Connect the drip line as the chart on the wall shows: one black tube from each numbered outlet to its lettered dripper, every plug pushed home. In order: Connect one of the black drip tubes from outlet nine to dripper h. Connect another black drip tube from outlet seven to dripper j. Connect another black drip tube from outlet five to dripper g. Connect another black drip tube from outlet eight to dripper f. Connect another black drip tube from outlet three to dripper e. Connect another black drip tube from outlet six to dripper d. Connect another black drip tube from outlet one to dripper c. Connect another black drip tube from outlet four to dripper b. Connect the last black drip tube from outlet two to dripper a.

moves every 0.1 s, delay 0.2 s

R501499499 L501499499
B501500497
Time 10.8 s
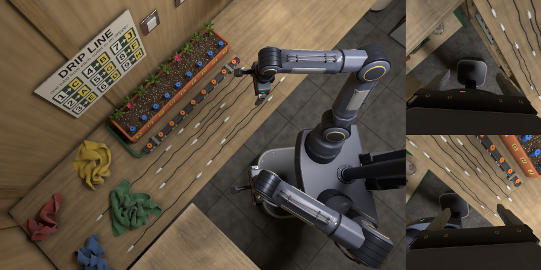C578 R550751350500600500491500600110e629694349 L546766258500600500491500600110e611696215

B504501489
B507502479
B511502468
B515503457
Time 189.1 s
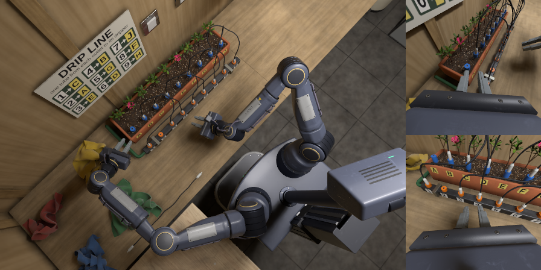C578 R489800332431562537539489591021e578721354 L418782304524562574594503466020e464752210

R507494484502493489500 L497495464490502506500
R506497483501493488500 L499500464489503506500
R505498484501493488500e497500496 L500501465489503506500
R505499484502492488500 L500502465489503507500
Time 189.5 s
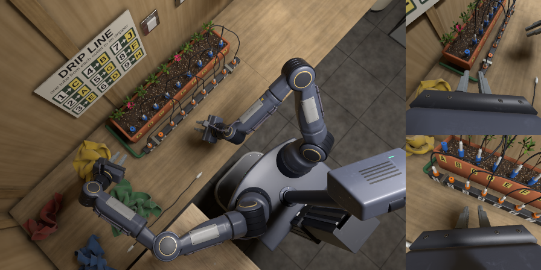C578 R492797325438572532528482594021e580715349 L415779289521573565593506463020e467746207

R505500484502492487500 L500503465489503507500
R504499483502492487500 L500502464488503507500
R504500484502492488500 L499502465489503506500
R505500485502492488500 L499501464489503506500
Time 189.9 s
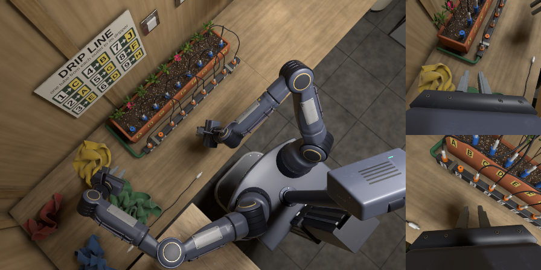C578 R493796318449582528513476596021e578715347 L415780274516584552590508458020e471740202

R505500485502493488500 L500502464489503506500e508491490
R504500484502493487500 L500501464488503507500
R504500484502493487500 L499502465489503507500
R504500484501492488500 L500502465489503507500
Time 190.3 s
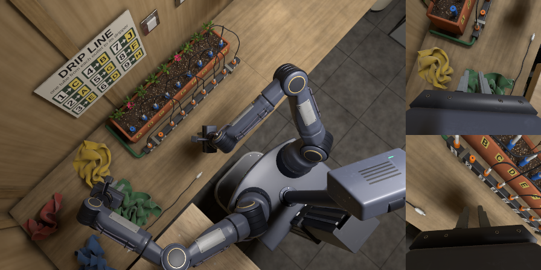C578 R495797312461589525498472596021e574716345 L414781259510592537588509453020e475735198

R504500483501492488500 L502503466489503507500
R503501482502492488500 L504506467488503506500
R502503481502492487500 L504509469489503506500
R501505482502493488500 L504511471490503506500
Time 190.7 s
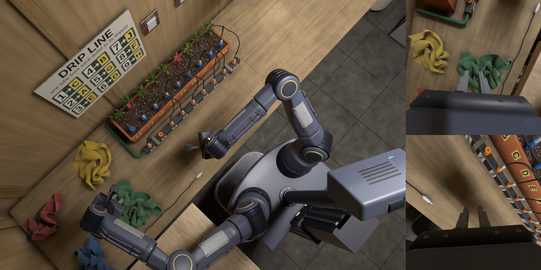C578 R496797305476594523482472594021e567718342 L413783244502598522584510447020e480730193

R500506483502493488500 L504512471489503506500e512493490
R500506482502492488500 L505512472489503506500
R500506482502492488500 L504513473490502506500
R500507482502492488500 L504512472490502507500
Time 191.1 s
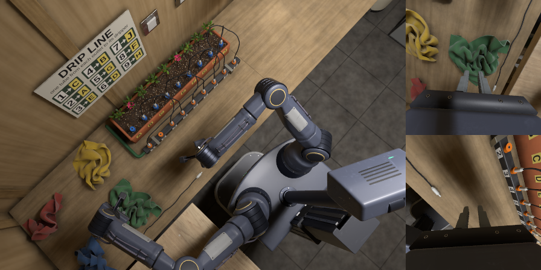C578 R495799297490597524467474591021e558722335 L414788232494600506581509442020e485725189

R500507483502493488500e478518481 L504512472490503506500
R500507483502493488500 L503511472489503506500
R500507483502492488500 L503512472489503506500
R500507482502492488500 L504512472490503507500
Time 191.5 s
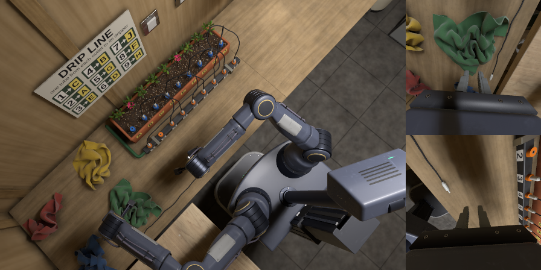C578 R495802289505596526453479585021e549728327 L415794220485599492578507438020e491721187

R500507482502492488500 L505513471490502506500
R500507482502493488500 L504513471490502506500e507497496
R500508482502493488500 L504514473490503506500
R500511483501493489500 L504517473491502506500
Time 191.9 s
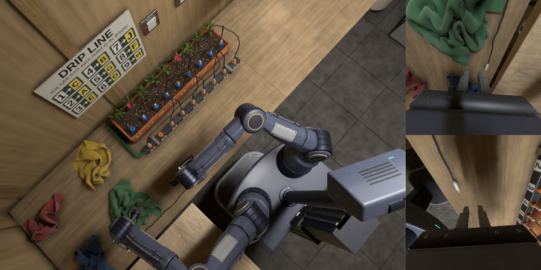C578 R494806282519593530440486579021e542735317 L416800208476595479575504435020e495718185

R500514485501494491500e491515469 L503520475492502505500
R500518487501495493500 L502523476493502504500
R500519487501496494500 L501525478494501503500
R501515491501497496500 L502521483496501502500
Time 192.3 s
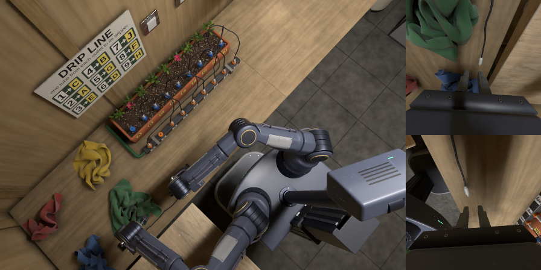C578 R494811275530589534431495573021e537743305 L417808197468589468573502431020e497717184

R501511494501498498500 L503516488498501502500
R501506497500499499500 L503507493
hold
hold
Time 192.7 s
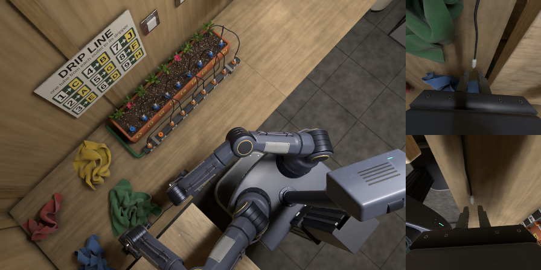C578 R493817271534587537428498570021e534749298 L417816190465586464572500430020e496720182

hold
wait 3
R502501500 L501502500
R502504499 L501506500
R503508500 L501511500e493510495
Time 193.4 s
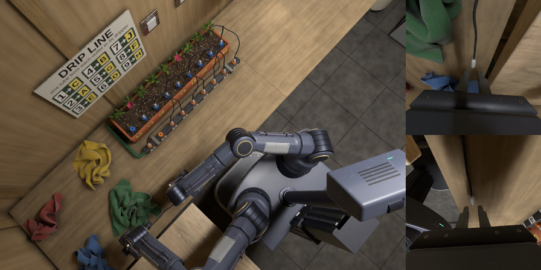C578 R493817271534587536428499570021e534749297 L417817190465586464572500430020e496720182

R503511500 L501513501
R502513501500500499500 L502514501499500500500
R501513500 L502513501
R501510500 L501510501
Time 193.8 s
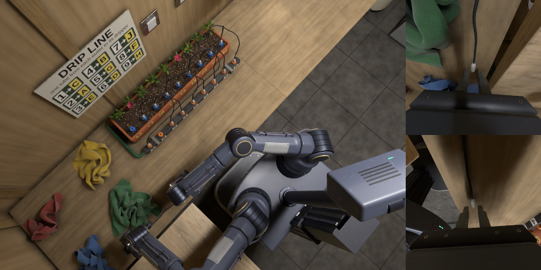C578 R494820271534587536428499570021e534750298 L417821190465586464572500431020e494723181

R501507501 L501507501
L502503501
L502500500
hold
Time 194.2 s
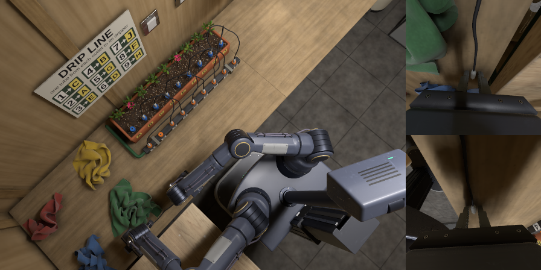C578 R493825271535586536428499570021e533753297 L417826191465586463572500431020e491726181

R502499500500500500479 L502500500501500499479
hold
L502500500500500500500
hold
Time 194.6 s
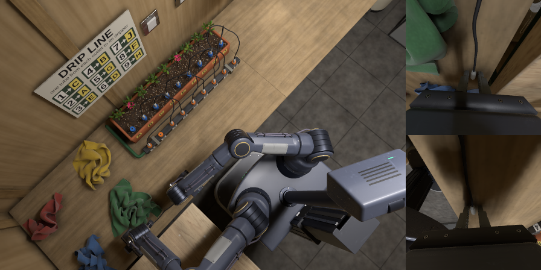C578 R494826272535586536428499570021e533753297 L417826191465586464572500431020e491726181

hold
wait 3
R502492499499500501500 L503493499
R503483497499501502500 L505485499501500499500
R504473497500502503500 L506474501503500499500e514486499
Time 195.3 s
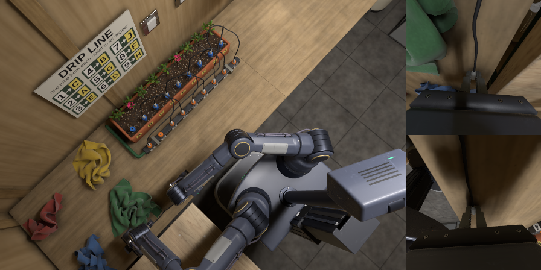C578 R494825272535586536428500570011e533753297 L417826191465586463572500430010e491726181

R504467497500503504500 L508467502504499498500
R502464498499504507500 L508462504506498497500
R500463500498506510500e510475513 L506459509508497496500
R498463502498507511500 L505459512509497494500
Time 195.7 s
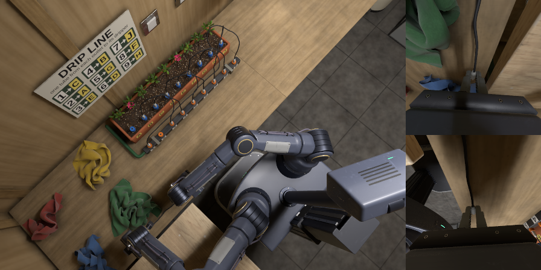C578 R494816270532588535430497572011e535746299 L419817191467588466572501431010e497720181

R497465504498508512500 L505462514510497494500
R496473506498508512500 L504470518511497494500e505497499
R496482510498508512500 L504478523511497494500
R494489511498507512500 L503485526510497494500
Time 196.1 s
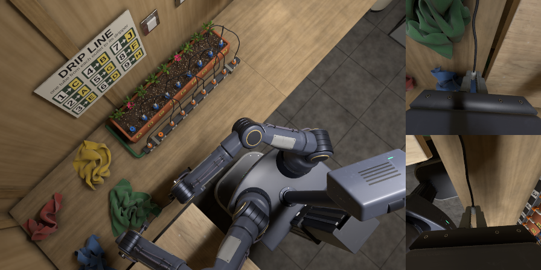C578 R493801271521593530439489578011e540735304 L421800196475594476575504434010e504713183

R493491513498508513500 L502488529510497494500
R494494512499508512500 L501490529510497495500
R494494513499508512500 L500490529511497495500
R494494513498507513500 L500489529511497494500
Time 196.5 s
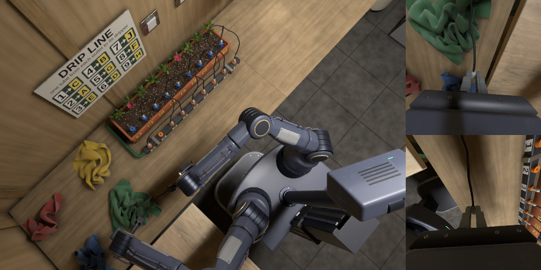C578 R491795275507596526450481585011e545728312 L422793206484598490579507439010e502714183

R494494514498507513500e511491518 L501489529511497494500
R494495514498508513500 L502490528510497495500
R494495513498508512500 L501490527510497495500
R494494513498507512500 L501489528511497494500e486513500
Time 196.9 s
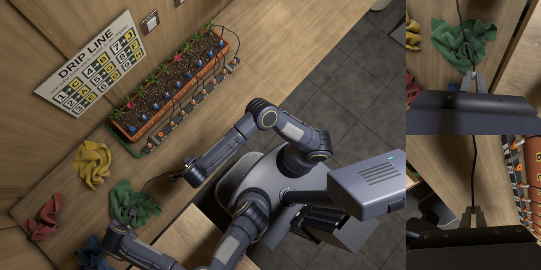C578 R487793281492597524464475590010e550723318 L422789219492600505582509443010e497717184

R493493513498507513500 L501488529511497494500
R493493514498508513500 L501488529510497494500
R494494514498508513500 L501487530510497495500
R494495513499508512500 L501488529511497495500
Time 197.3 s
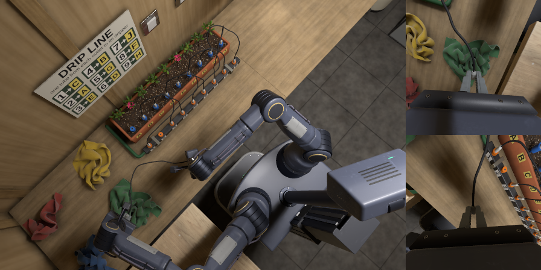C578 R484791287478595523479473594010e555719324 L422785230500598520585510449010e493721184

R493495513499508512500 L502489529511497494500
R492497512498507513500 L500491533511497494500
R492499513498507513500 L499493536511497494500
R492502513498508513500 L499494539510497495500
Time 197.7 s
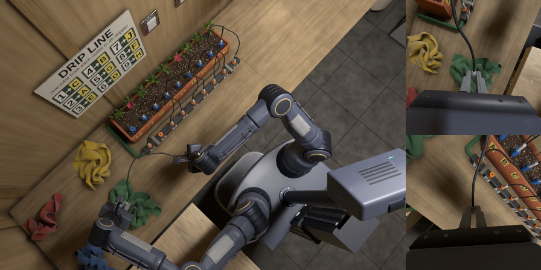C578 R481789292464590524495472596010e560715326 L422780242507594534588511454010e488725186

R491502512498508512500 L498494540510497495500
R491503512498508512500e501500502 L498494541511497495500
R491503513499508513500 L498494541511497494500
R491503513499507513500 L498494541511497494500e483518513
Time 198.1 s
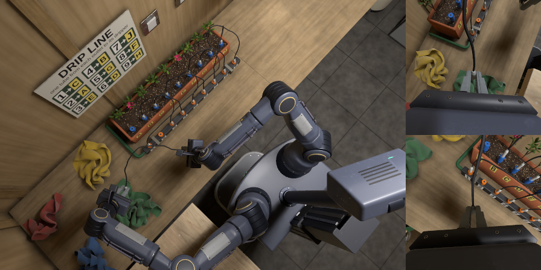C578 R477789297451583527511476596010e563713328 L421778259513587548591509459010e481730191

R492503512498507513500 L498494541511497495500
R492503513498508512500 L498494540511496495500
R492503514498508513500 L498494543511496494500
R492502513499507512500 L497495542510497495500
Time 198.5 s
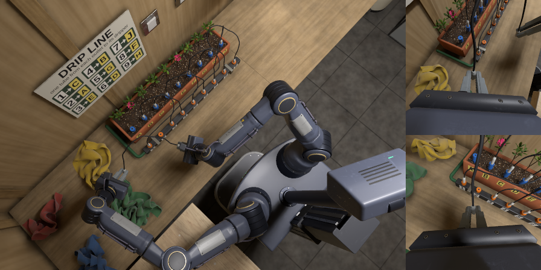C578 R473791303440574531525481595011e563713328 L419776276517577561593507464010e475736196

R491503512498507513500 L498496542510497495500
R490503512498508512500 L498496540510497495500
R489505513499507511500 L498498540510497495500
R485509513499506509500 L500507538508497496500
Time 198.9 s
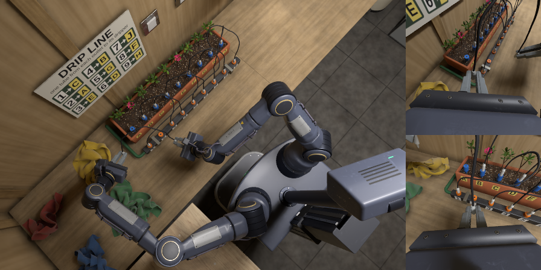C578 R468793308431563536539489592011e562714327 L418774293520565573595504470010e469742204

R481513513499505508500 L503516537506498497500
R477518513499504506500 L504523535505499498500
R475520513500502505500 L504525532504499498500e492524516
R477520513500502504500 L505527527503499499500
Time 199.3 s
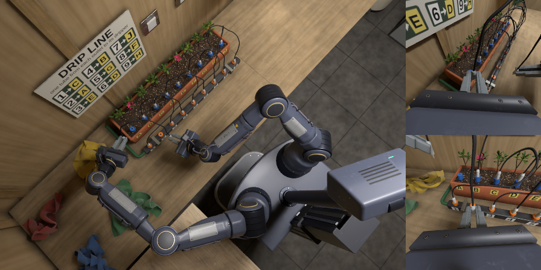C578 R462797314427554542548497588011e556719326 L417777310521555581596501474010e465749212

R480519511500501503500 L506526523502499499500
R485516508 L505522515
R490512505 L504516509
R496505502 L503508504
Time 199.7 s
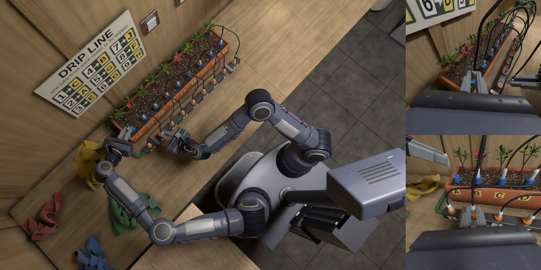C578 R452805319425550544551500586011e549729326 L419789322522551583597500475010e462758217

hold
R501499500 L502499500
hold
hold
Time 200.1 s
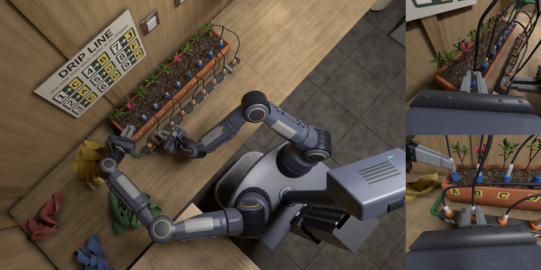C578 R448809320425550544550500586011e546732326 L419793324522551583597500475010e462760219

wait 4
L501499500
R502499500 L500499499
hold
L501499499
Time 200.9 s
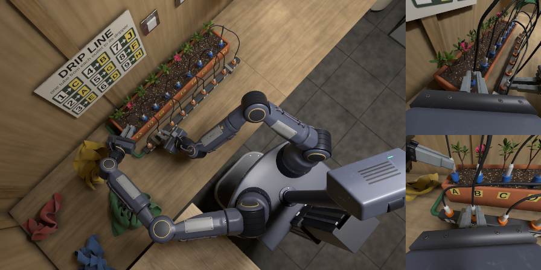C578 R448809320425550544550500586011e546732326 L419793324522551583597500475010e462760219

R502499499 L501499499
R502500499 L501500500
R502502500 L501502500
R501504500 L501503500
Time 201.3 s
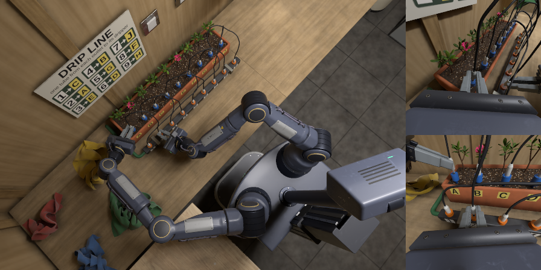C578 R449809320425550544550500586011e546732326 L419793324522551583597500475010e462760219

R501504500 L501503500
R501504500 L501504500
R501505501 L501505500
R501507501 L500506500
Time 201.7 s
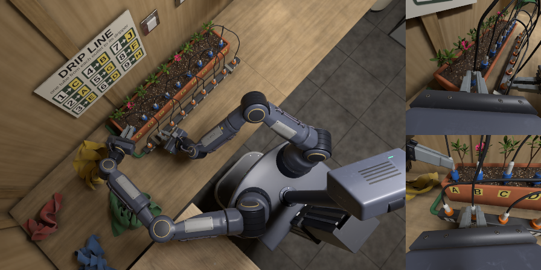C578 R449810320425550544550500586011e546733326 L419794324522550583597500475011e462761219

R501507501 L500507500
R501507501 L500508500
R501508501 L500508500
R501508501 L500508500
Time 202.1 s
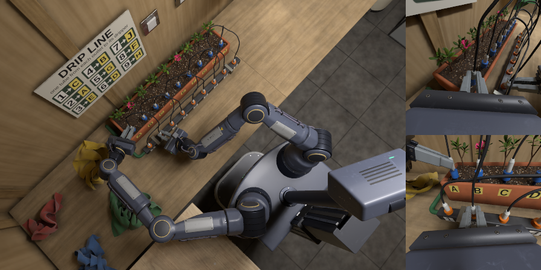C578 R449812320425549544550500586011e545734326 L419796324522550584597500475011e461762219

hold
hold
hold
hold
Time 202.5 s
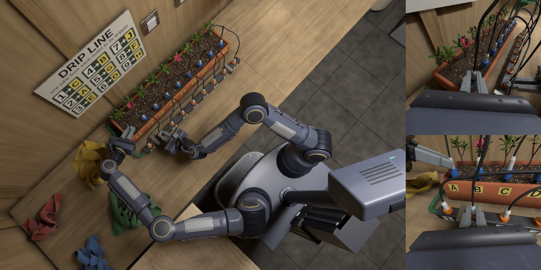C578 R449813320425549544550500586011e545735326 L419797324522549584597500475010e461763219

R501503501 L500503501
R501501501 L500502501
R501499501 L500500501
R501498500 L500499501
R501496500 L500497500
R501495500 L500496500
hold
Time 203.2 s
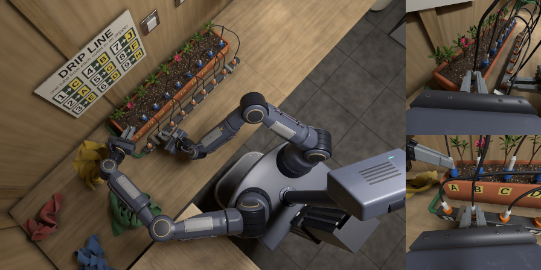C578 R449813320425550544550500586011e545735326 L419797324523550583597499474010e461763219

R502495500500501501500
hold
hold
hold
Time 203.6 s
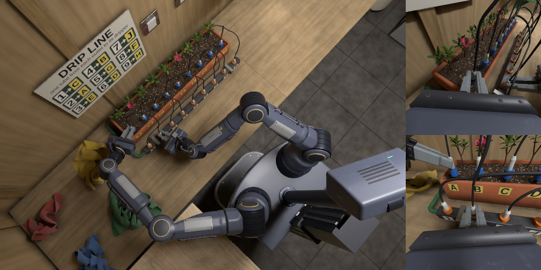C578 R449812320426551544551500586011e545734326 L419797324523551583597499474010e461762219

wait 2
R502498500
R502500500
R502502500
R502503501
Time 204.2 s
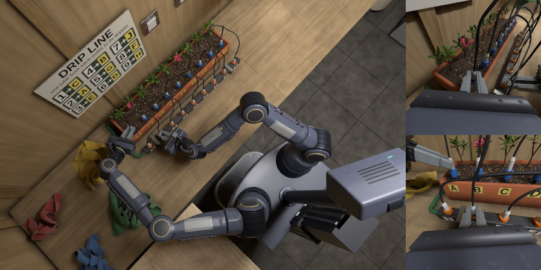C578 R449812320426550544551501586011e545734326 L419797324522551583597499474010e461762219

R502505501
R502506501
hold
R502507501
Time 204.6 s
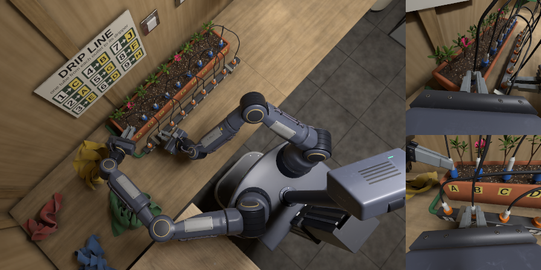C578 R449812320425549544551501586011e545734326 L419797324522551583597500475010e461762219

R502506501
hold
hold
hold
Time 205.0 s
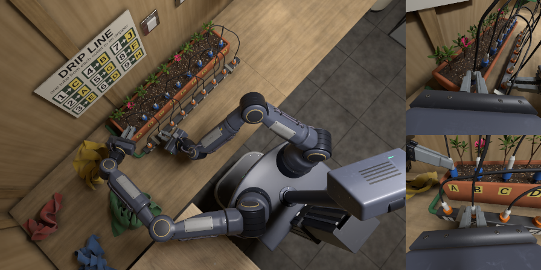C578 R449813320425549544551501586011e545735326 L419797324522551583597500474010e461762219

R502504501
R502503501
R502501501
R501500501
R502498501
R502496501500500500500
R501495500
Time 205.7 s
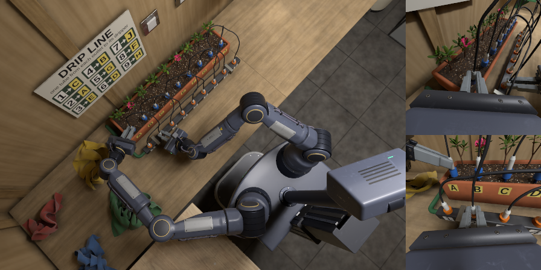C578 R449813320425550544551500586011e545735326 L419797324522551583597499474010e461762219

R501494500 L500496500501499501500
hold
hold
hold
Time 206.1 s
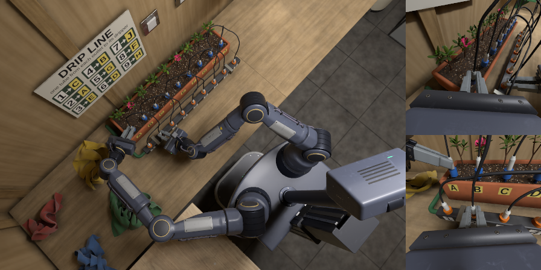C578 R449812320426551544551500586011e545734326 L419797324522551583597499474010e461762219

hold
R502494500
R501492500
R501492500
R502495500
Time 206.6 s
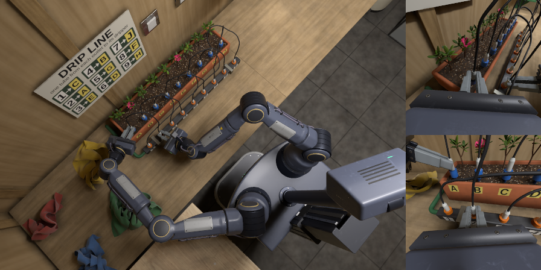C578 R449811320426550544551501586011e546734326 L419797324522551583597499474010e461762219

R502496499
R502496499
R502497500
hold
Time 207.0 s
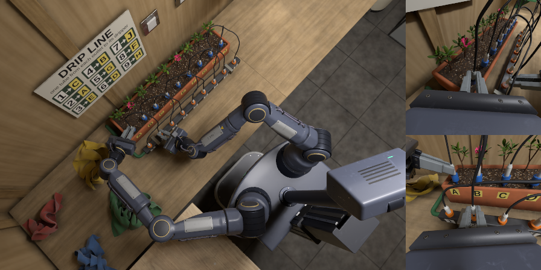C578 R449808320425550544551500586011e547732326 L419797324522551583597500475010e461762219

hold
hold
hold
R502501500
R501502499
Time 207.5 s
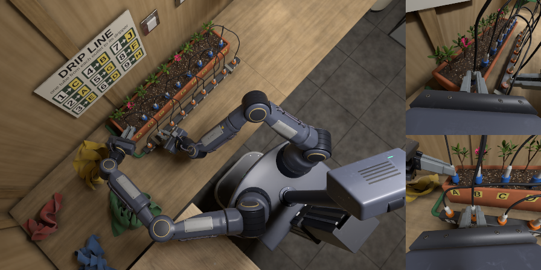C578 R449808320425550544551500586011e547732326 L419797324522551583597500475010e461762219

R501503500
R501502500
R502501500
R502501500
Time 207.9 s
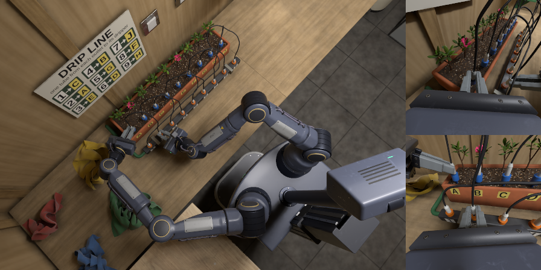C578 R449809320425550544551500586011e546732326 L419797324522551583597500475010e461762219

R501502500
R501503500
R501504499
R502505500
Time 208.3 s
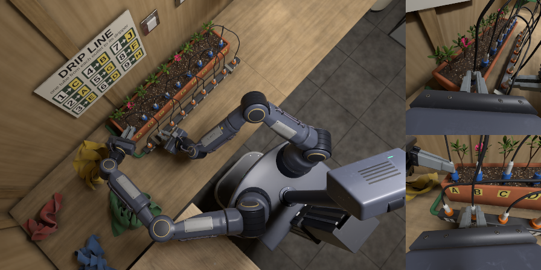C578 R449810320425550544551501586011e546733326 L419797324522551583597500475010e461762219

R502506500
R502506500
R502507500
R502508500
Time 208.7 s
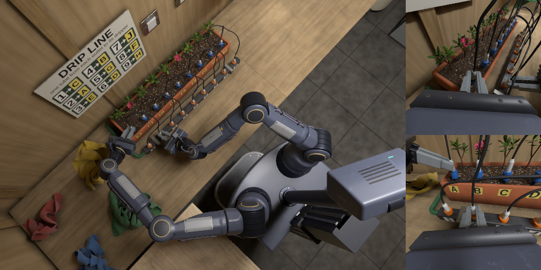C578 R449811320425549544551501586011e545734326 L419797324522551583597500475010e461762219

R501509500
R501507500
hold
hold
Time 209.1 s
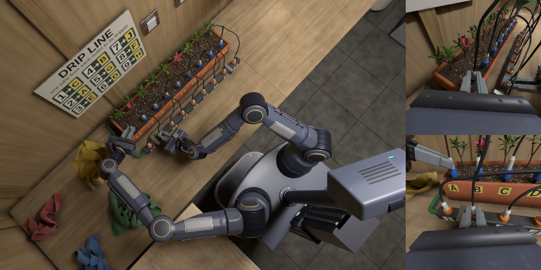C578 R449813320425549544551500586011e545735326 L419797324522551583597500475010e461762219

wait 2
R501504500
R501503500
R501501500
R501499500
R501497500
R501496500
hold
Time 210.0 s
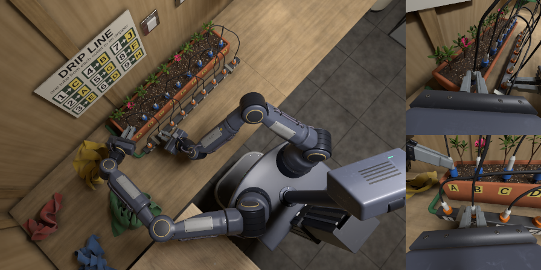C578 R449813320425549544551500586011e545735326 L419797324522551583597499475010e461762219

hold
hold
L500495500
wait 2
L500494500
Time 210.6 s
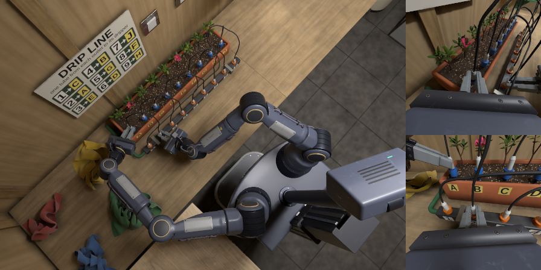C578 R449813320426551544551500586011e545734326 L419797324522551583597499474010e461762219

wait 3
L501496500
R501498500
L501497500
R501499500500500501514 L501498500501500500514
R501499500500500501510 L501498500501500500510
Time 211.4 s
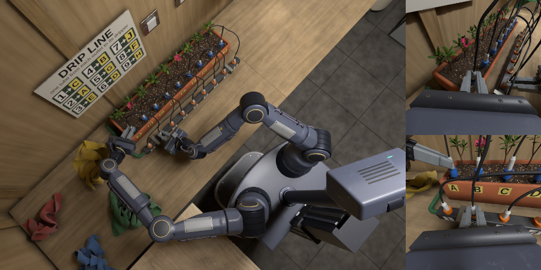C578 R449812320426551544551500586011e545734326 L419796324522551583597500475010e461762218

hold
hold
hold
hold
